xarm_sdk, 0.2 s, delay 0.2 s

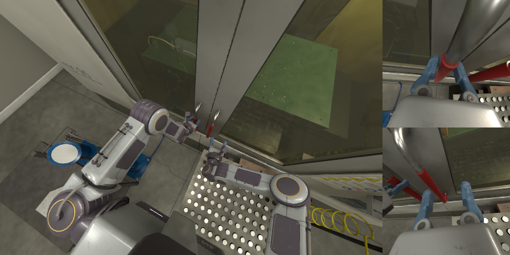R 429 -24 63, 92 10 -38, 11 -99 -1, 54. L 503 145 31, 86 -8 -50, -10 -100 -1, 26. Base. Camera 210 25 717, 32 16 -93, 45 -89 0
right.set_servo_cartesian([428.8, -24.4, 62.9, -178.7, -67.9, 4.9])
right.set_gripper_position(633)
left.set_servo_cartesian([503.0, 145.0, 31.5, -179.3, -60.1, -6.2])
left.set_gripper_position(310)
base.move(0.0, 0.0, 0.0)

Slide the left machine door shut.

right.set_servo_cartesian([428.6, -24.2, 62.9, -178.7, -67.9, 4.8])
left.set_servo_cartesian([473.1, 149.2, 48.0, -179.8, -60.0, -6.0])
left.set_gripper_position(638)
